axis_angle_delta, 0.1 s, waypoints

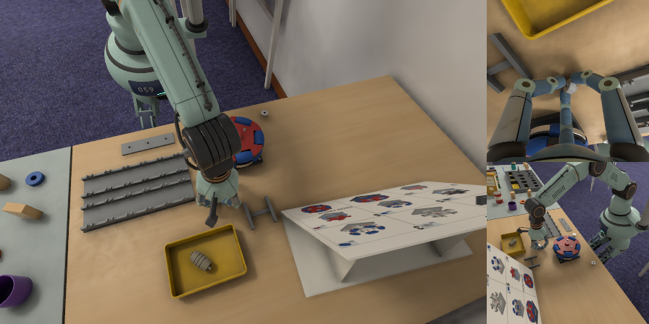R 569 210 17, -1 0 -100, -69 -72 1, 15, tips 0 -13 142, 16 4 144, -17 4 145. Base. Camera 791 215 572, -49 11 -86, 17 98 3

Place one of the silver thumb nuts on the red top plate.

position: 0.0 0.0 1.9; gripper: 0.0; thumb: 0.0 0.0 -0.1; index: -1.2 -0.2 -0.5; middle: 1.2 -0.2 -0.6
base: 0.0 0.0 0.0
